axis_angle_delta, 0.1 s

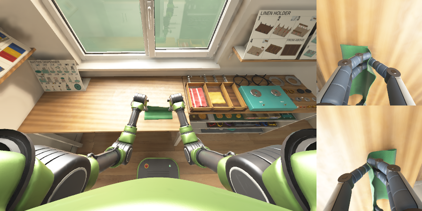R 577 -111 831, -6 7 -100, -100 4 6, 0, tips 0 -3 145, 12 4 147, -12 5 147. L 577 109 831, -6 -7 -100, 100 2 -6, 0, tips 0 3 145, 12 -5 147, -12 -4 146. Base. Head 0 58. Camera 102 0 1646, 53 0 -85, 0 -100 0

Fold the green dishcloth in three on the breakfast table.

right position: -1.0 -0.1 0.0; rotation: -0.07 -0.99 -0.10 7.9; thumb: 0.0 3.0 -2.0; index: 0.0 -2.3 -1.4; middle: 0.0 -2.5 -1.4
left position: -1.1 0.1 0.1; rotation: 0.00 -1.00 0.06 7.9; thumb: 0.0 -3.0 -2.1; index: 0.0 2.5 -1.5; middle: 0.0 2.3 -1.4
base: 0.0 0.0 0.0
